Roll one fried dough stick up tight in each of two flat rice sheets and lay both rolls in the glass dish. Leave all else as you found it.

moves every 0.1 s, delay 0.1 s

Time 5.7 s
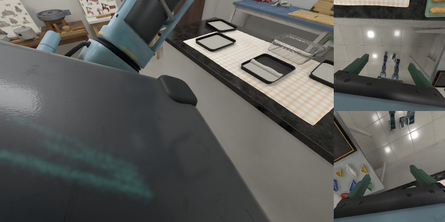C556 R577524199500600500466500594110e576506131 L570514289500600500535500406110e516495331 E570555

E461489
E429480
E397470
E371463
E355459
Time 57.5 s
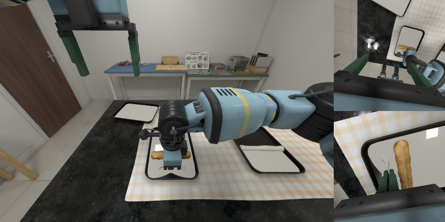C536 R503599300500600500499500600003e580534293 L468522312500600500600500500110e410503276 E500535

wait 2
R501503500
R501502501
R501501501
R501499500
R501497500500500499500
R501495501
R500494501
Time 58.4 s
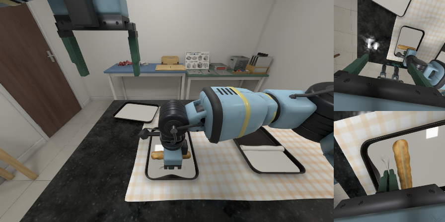C536 R504598300500600500499500600003e580534292 L468522312500600500600500501110e410503276 E500535

R500494501
R500494501
R499494502
R499494503
R500494503
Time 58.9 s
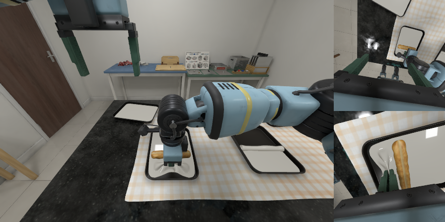C536 R504595301501600500499500600003e579532292 L468522312500600500600500500110e410503276 E500535

R500494503
R500494502
R500494502
R500495503
R500496503
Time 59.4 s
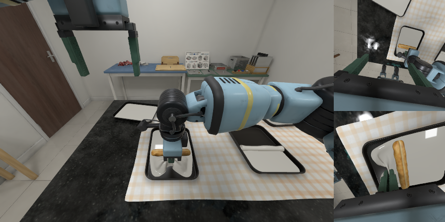C536 R504592302501600500499500600003e579531292 L468522312500600500600500500110e410503276 E500535

R499497503
R500497503
R500497502
R500498501
hold
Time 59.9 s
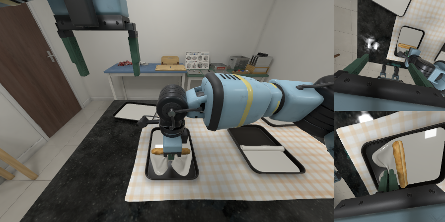C536 R504590304501600500499500600003e579530292 L468522312500600500600500500110e410503276 E500535

hold
R500501499
R500502498
R500503498
R500503499
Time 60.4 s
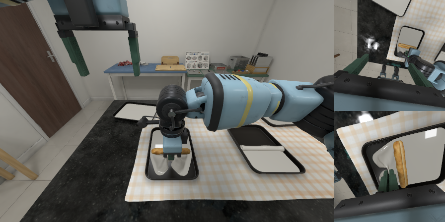C536 R504591304501600500499500600003e579530292 L468522312500600500600500500110e410503276 E500535

R500503498
R499504497
R499505497
R500505497499500501500
R500504496
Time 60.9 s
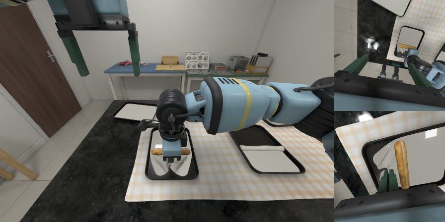C536 R503593302500600500499500600003e579531292 L468522312500600500600500501110e410503276 E500535

R500504495
R500505494
R500505495
R500504495
R500504495
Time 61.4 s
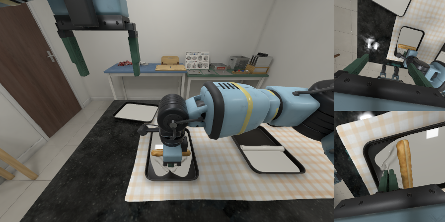C536 R503595300500600499499501600003e580533292 L468522312500600500600500500110e410503276 E500535

R500504495
R500503495
R500503495
R500503496
R501503497
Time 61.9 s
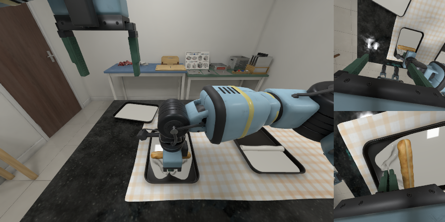C536 R503597297500600499499501600003e580534292 L468522312500600500600500500110e410503276 E500535

R501504497
R500503497
R500503497500500500500
hold
hold
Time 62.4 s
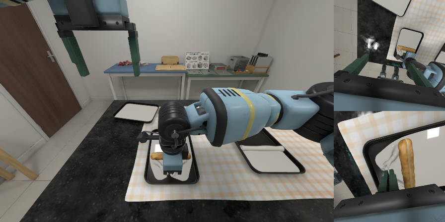C536 R503598296499600500499500600003e580534292 L468522312500600500600500500110e410503276 E500535

hold
R501501499500500500509
R500501498500500500521
hold
hold
hold
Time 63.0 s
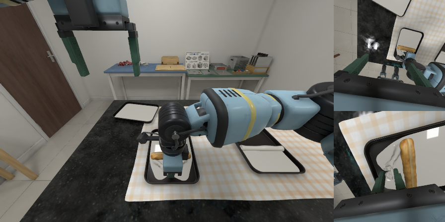C536 R503598296499600500499500600024e580534293 L468522312500600500600500500110e410503276 E500535

R500501501499500500512
hold
R500500501500500500504
R501499501
R501497501
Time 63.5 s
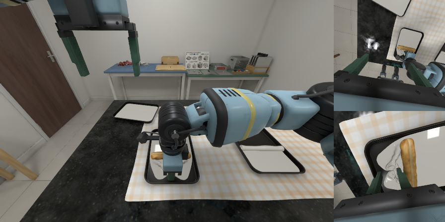C536 R503598296499600500499500600040e580534292 L468522312500600500600500500110e410503276 E500535

R501494501
R501492501
R503491501500500499500
R504490501e503490497
R505490500
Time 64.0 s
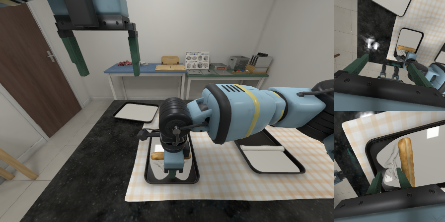C536 R504595296500600500499500600040e581532292 L468522312500600500600500500110e410503276 E500535

R506491500
R508490501
R510492501
R512493501
R512493500
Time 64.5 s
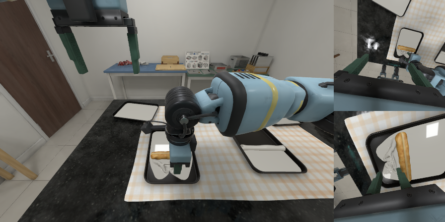C536 R508588296500600500499500600040e585527290 L468521312500600500600500500110e410502275 E500535

R512494500
R511496500
R510497500
R508498500
R505499501
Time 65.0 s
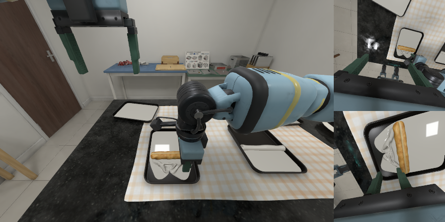C536 R514585296500600500499500600040e591527288 L468521312500600500600500500110e410502275 E500535

hold
hold
hold
R500503500500500500497
R500507499500500500496
R500510499
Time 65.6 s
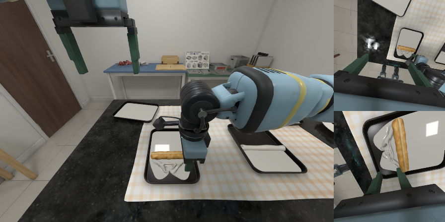C536 R516585296500600500499500600038e592527287 L468521312500600500600500501110e410502275 E500535

R500511499
R500512499
R500512499501500500500
R500512499
R500511500500500500503
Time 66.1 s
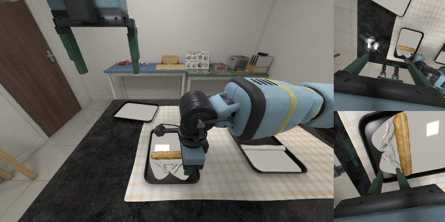C536 R516591296500600500499500600036e592530288 L468521312500600500600500500110e410502275 E500535

R501510500
R501508500500500501497
hold
hold
hold
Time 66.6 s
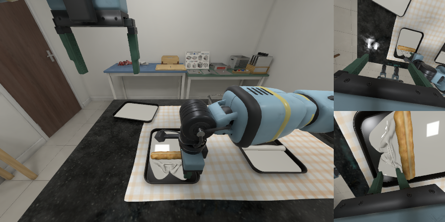C536 R516596296499600500499500600036e592533288 L468521312500600500600500500110e410502275 E500535

hold
R500500500
R500500500500500500503
hold
R500500500500500500497
hold
R500501500
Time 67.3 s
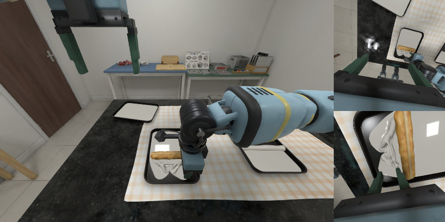C536 R516596296499600500499500600033e592533288 L468521312500600500600500500110e410502275 E500535

R500502500
R500503500
R500503500
R500504500
R500504500
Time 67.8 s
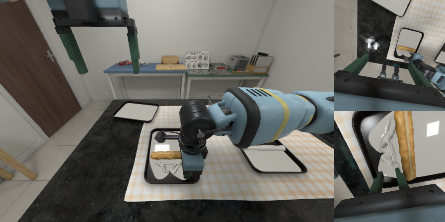C536 R516597296499600500499500600033e592533288 L468521312500600500600500500110e410502275 E500535

R500503500500500499500
R500500500500500500500
hold
hold
hold
